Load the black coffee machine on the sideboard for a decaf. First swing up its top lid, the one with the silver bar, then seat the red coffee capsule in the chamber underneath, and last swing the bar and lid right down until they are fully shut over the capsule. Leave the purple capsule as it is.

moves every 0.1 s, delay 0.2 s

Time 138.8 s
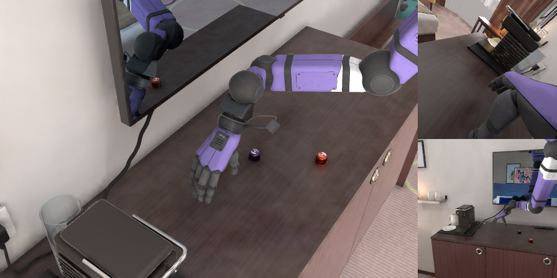C542 R506700434501600501440501420093t515490622i521603619m504605623r487605619l472601598e592639458

hold
Rm500499500
Ri498500500m500485501r500493502l500498501
Ri496500500m500461494r500464501l501481507
Ri495500500m501442477r501442485l504457503
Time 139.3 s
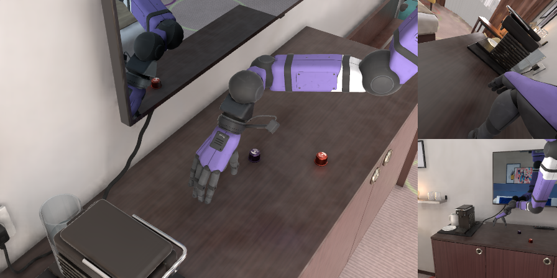C542 R506700434501600501440501420093t515490622i521603619m504604623r487605620l472601598e592639458

Rm502449466r503439464l509440482
Rm502471471r504462462l509452467
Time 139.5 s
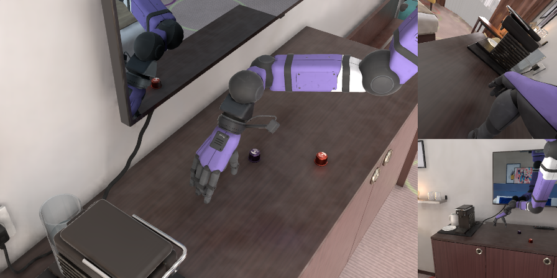C542 R506700434501600501440501420086t515490622i518603619m504577621r487583623l472590603e592639458

Rm501490484r503484472
Rm501497493r501497491l502495487
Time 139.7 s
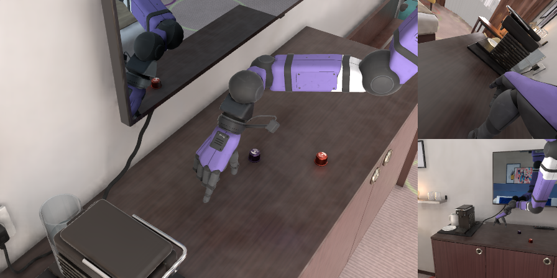C542 R506700434501600501440501420068t515490622i516603619m505542598r490540598l477547595e592639458

Rt500501500i500499500r500499494l502498494
R500496496499503503500t500509500i499492502
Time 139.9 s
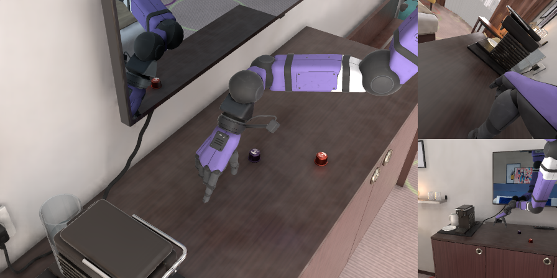C542 R506700434501600501440501420065t515490622i516603619m506537589r491532582l481534575e592639458

R501488491498507508500t500512500i499490503
R503482485496510512500t500511500
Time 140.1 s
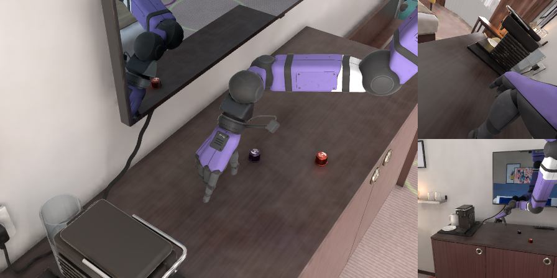C542 R506700434500600501440501420064t515491622i516602619m506536587r491532580l481533572e592639458

R502477482494512514500t500511500i500494502
R501474480492513514500t500511500i500490502
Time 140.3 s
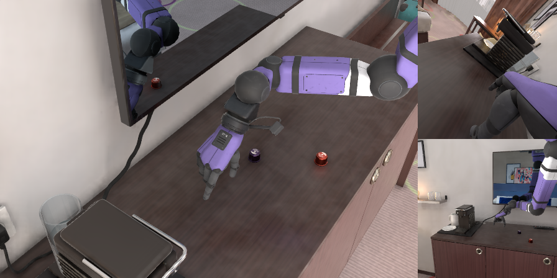C542 R506697432494600499435495424051t515500622i515595621m507536587r491532579l482532571e596641457

R502472478491513514500t500510500i500489502
R502471475490513513500t500507500i500488501
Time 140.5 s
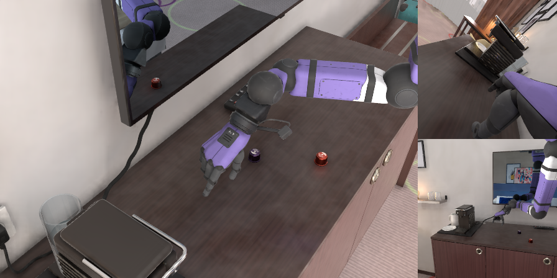C542 R506692428484599495430485430044t515505622i515592622m507536586r491532579l482532571e605644454

R502470472488512513500t500505500i500488500
R503470467487512512500t500504500i500490500
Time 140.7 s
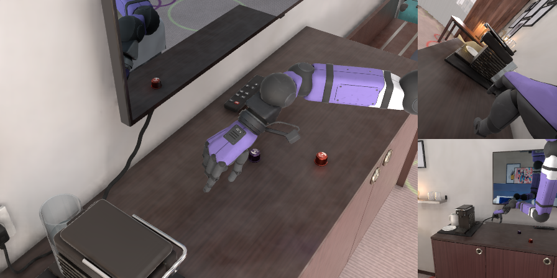C542 R506686424475596491426475438034t515512622i515584623m507536586r491532579l482532571e613647451

R504471463486511512500t500504500i500492500
R506472456485510511500t500506500
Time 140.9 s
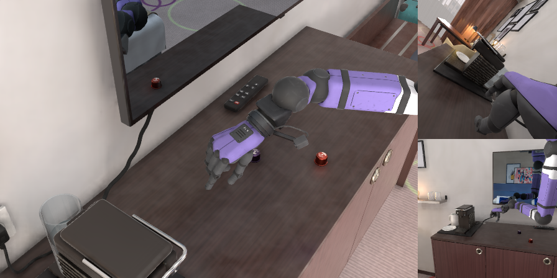C542 R506680417466593486424463447027t515515622i515576623m507536586r491532579l482532571e620648449

R505473452484509512500t500508500
R506473449484508511500t500500499i500495499
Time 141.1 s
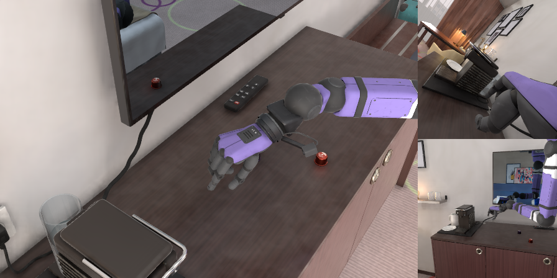C542 R507674409457588480423453457022t515517622i515572623m507536586r491532579l482532571e627649448

R507474449485507511500t501511497i502485497m500499497r500499496l501500498
R507473448486506511500t500502499i500498499m499500500r500500499l501500500
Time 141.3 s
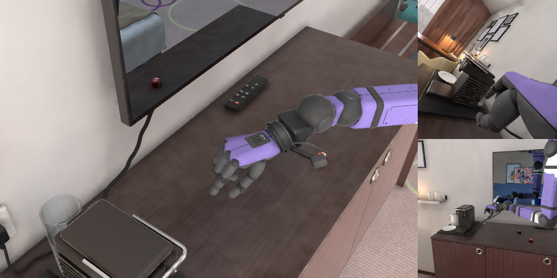C542 R507668399450582473425443467017t515522622i515570623m507536586r491532579l482532571e631649448

R507474448486507511500t501512498i501493499m500499498r500499497l501500498
R506473448486507510500t501517495i502487496m500498496r500499496l501499496
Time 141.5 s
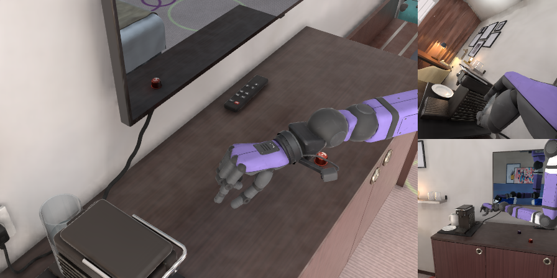C542 R509663388443575467428435477009t516525621i516561622m507536585r491531577l482532569e633649448

R506474447487508510500t502521493i503480494l502499496
R500477451489510509500t499492503i498513502m500501503r500501502l500501502
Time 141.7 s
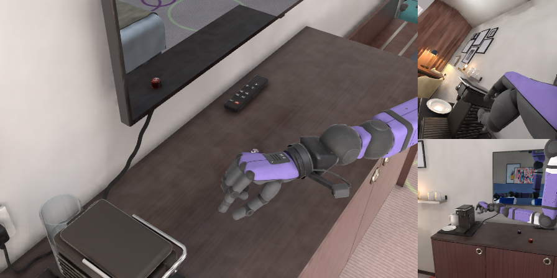C542 R510657378436567463432428487004t516530620i516561622m506535585r491531577l482532569e631649447

R492483455492513508500r500501503l500500504
R485491467495513506500
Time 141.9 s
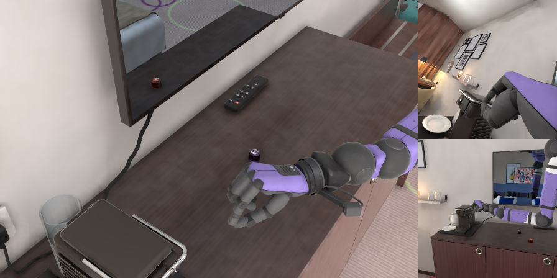C542 R511651367429559461437423497000t516540617i518551619m506534582r491530574l483531566e628649443

R482498480499512503500r500500501l500501502
R486502493500508501500t500498500
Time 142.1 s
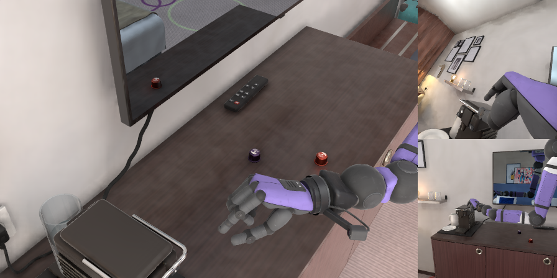C542 R508648358423553465441420507008t515529622i515567623m506536586r491531577l482531569e622647435

R492501498l500501501
hold
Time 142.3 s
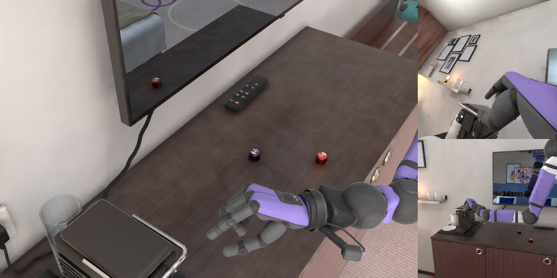C542 R504648356420552471443419512012t515526622i515570623m506536587r491531578l482532570e618645427

R500500501501500500500
hold
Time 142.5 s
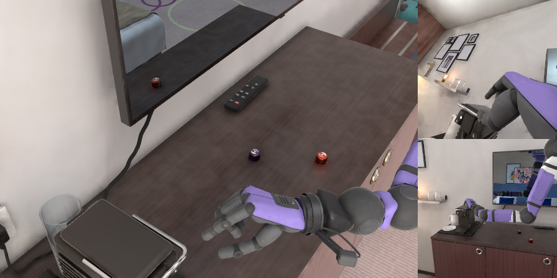C542 R503648355419552472444418513013t515526622i515570623m506536587r491531578l482532570e616644424

hold
R493506500
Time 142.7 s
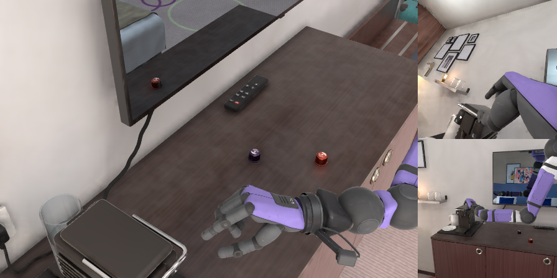C542 R503648355419552472444418512013t515526622i515570623m506536587r491531578l482532570e616644424

R485512500
R478516500
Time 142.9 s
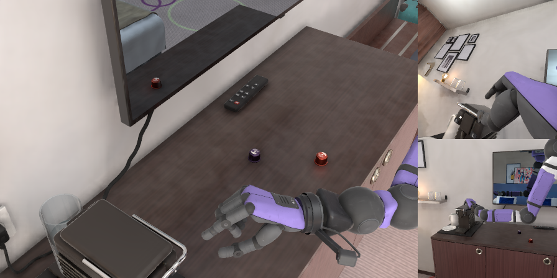C542 R503648355419552472444418512013t515526622i515570623m506536587r491531578l482532570e616644424

R476518500
R478517500
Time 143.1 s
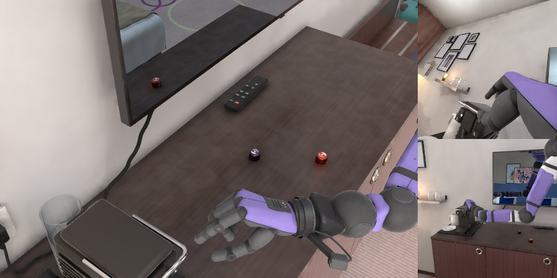C542 R501650355419552472444418512013t515526622i515570623m506536587r491531578l482532570e615644423

R482514500
R486511500
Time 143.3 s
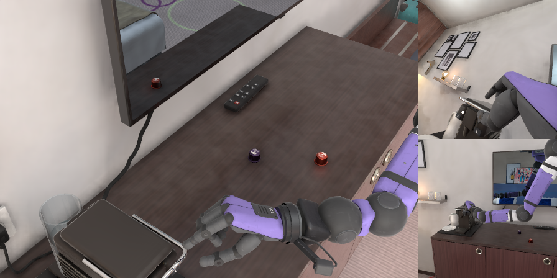C542 R495655355419552472444418512013t515526622i515570623m506536587r491531578l482532570e611642421

R489509500
R494505500
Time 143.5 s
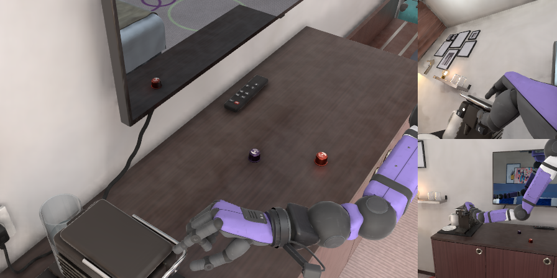C542 R492657355419552472444418512013t515526622i515570623m506536587r491531578l482532570e609641419

R498502500
hold
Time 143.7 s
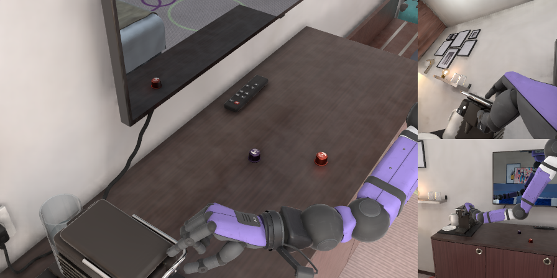C542 R489659355419552472444418512013t515526622i515570623m506536587r491531578l482532570e607640418

hold
hold
Rt500505500i501493499
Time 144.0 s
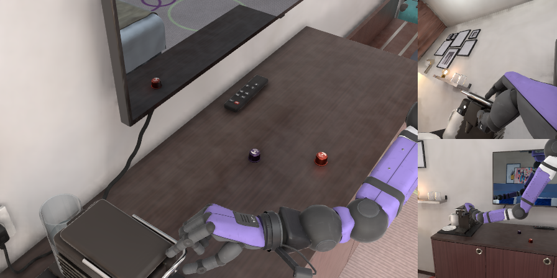C542 R489659355419552472444418512013t515526622i515570623m506536587r491531578l482532570e606640418

Ri501492499
Rt500505500
R499498501t500504500i500501501
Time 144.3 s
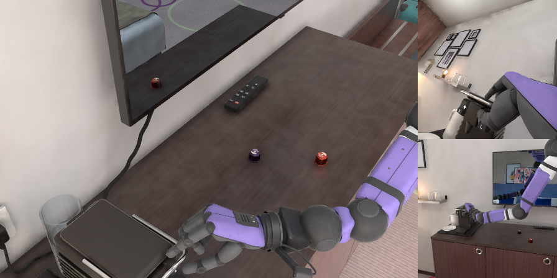C542 R489659355419552472444418512009t515528622i515566622m506536587r491531578l482532570e606640418

R499490501497500499500t500504500
R498481502495501497500i500502500
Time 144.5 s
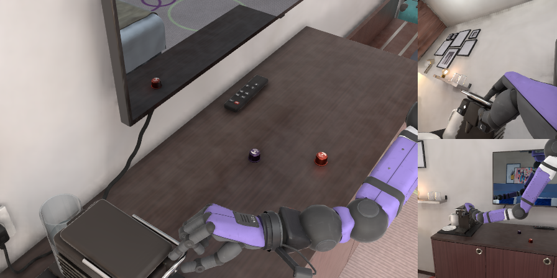C542 R489659355419552472444418512004t515531622i516562622m506536587r491531578l482532570e606640418

R495468504492502496500i500497500
R491458506490503495500t501504499i500498500
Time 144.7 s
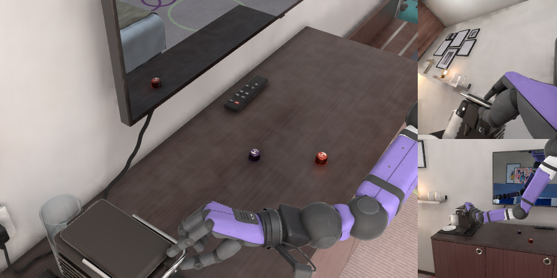C542 R489657356420552471443419514004t515532622i516565623m506536587r491531578l482532570e606640418

R486454510488503494500t501510497i501494499m500499498r500499497l501500499
R483456512488502494500t501515495i501490498m500498496r500499496l502499496
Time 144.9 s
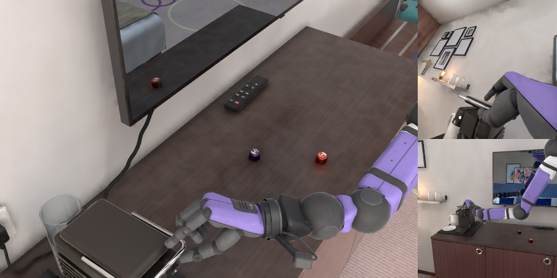C542 R488650356421553469440422520005t515530623i516564622m506536587r491531578l482532570e607640419

R479458516488502494500t501515494i502488497m500498496r500499496
R477460517488502494500t501513495i502489497m500498496r500499496l502499496
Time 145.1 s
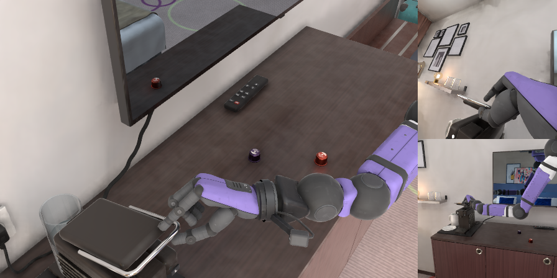C542 R485641358423554466437427527000t516534622i516561622m506536586r491531577l482532569e606640419

R473463520488502493500t499493502i499506501m500501503r500501503l500501502
R471467522488502493500t498492503i498508501m500501503r500501503l500500502
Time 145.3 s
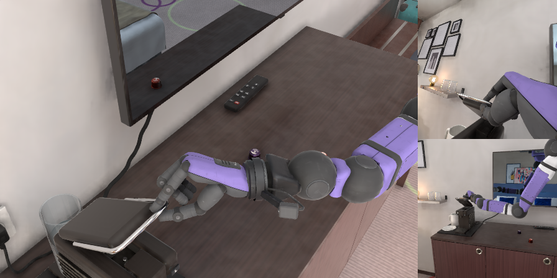C542 R481633361424554463435432534000t516540620i517556621m506534583r491530575l483531566e603639418

R468471523488501494500t498491503l500500504
R467476524489501494500i499503500m500502502l500501502
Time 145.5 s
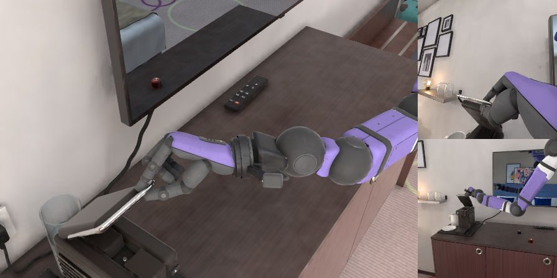C542 R475626365427554459432439540000t515537621i517558621m506534584r491531576l483531567e599637418

R468481524490501494500t500499500i500498500m500501501l500501502
R471486521491500495500t501501500i501497500
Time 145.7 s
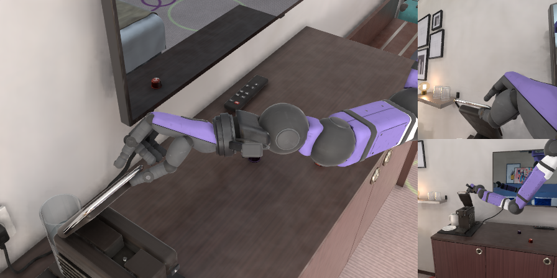C542 R469620370429554455430445546004t514530623i516563622m506535586r491531578l483531569e594635418

R477492517493500496500t501503499i500499500l500501502
R482495514494500497500t501504499
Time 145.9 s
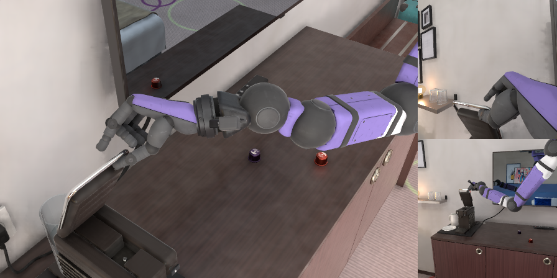C542 R463617375430554452428451550005t514529623i516562622m506536587r491531578l483532569e589633419

R486496511495500497500t501505499
R488497510496500498500l500500501
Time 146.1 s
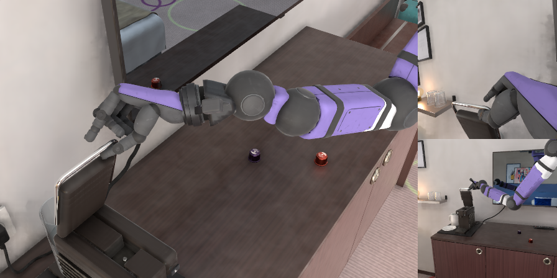C542 R458615378432553450427455552005t514529623i516561622m506536587r491531578l482532570e585631420

R492498506t501504499
Rt502504499
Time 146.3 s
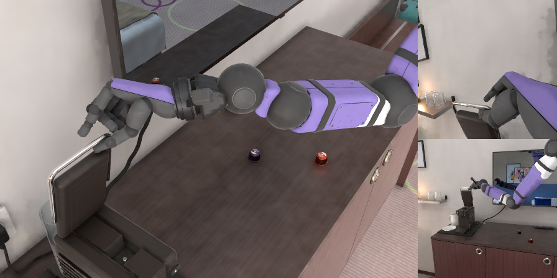C542 R456615380433553448426459553003t514531623i516562622m506536587r491531578l482532570e583630421

Rt502505499
Rt502504499
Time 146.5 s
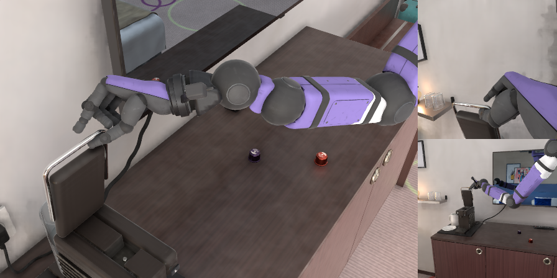C542 R454614381433552447426460554003t514532623i516562622m506536587r491531578l482532570e582629421

Rt502504499
R500499499t501494499i499508501
R502499498t501484499i499516501
R503500497t502482499
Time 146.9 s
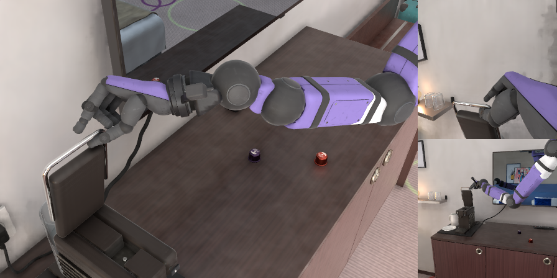C542 R454615381433552447426460554000t515533622i516562622m506536587r491531578l482532570e582629422

R504502497501500500500t500487499
R506497500t499496500
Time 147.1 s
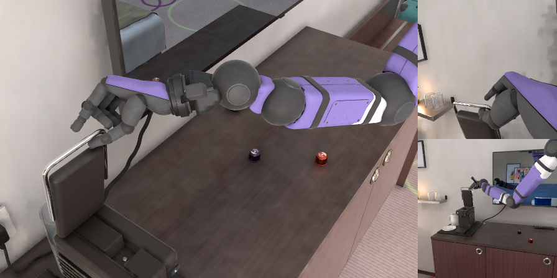C542 R455614381433552447426459554010t515528622i515569623m506536587r491531578l482532570e582629421

R511490503
R519487508501499501500
